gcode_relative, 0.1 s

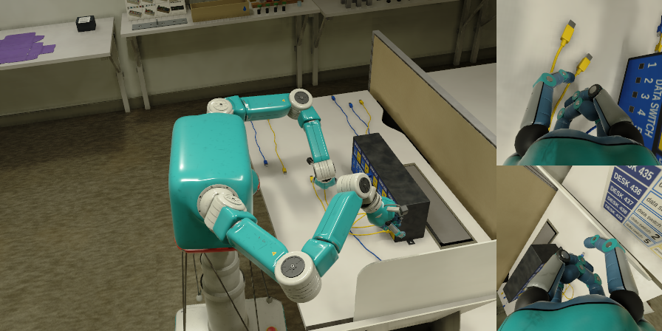R 531 -336 1024, 64 0 -77, -77 0 -64, 0, tips 0 17 97, 19 0 123, 0 -16 71, -18 0 123. L 446 241 755, 16 62 -77, 19 74 64, 0, tips 0 -18 96, 18 0 123, 0 16 68, -18 0 123. Base. Camera 94 -1360 2014, 2 82 -58, 99 -8 -7

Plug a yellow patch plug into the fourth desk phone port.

G4 P0
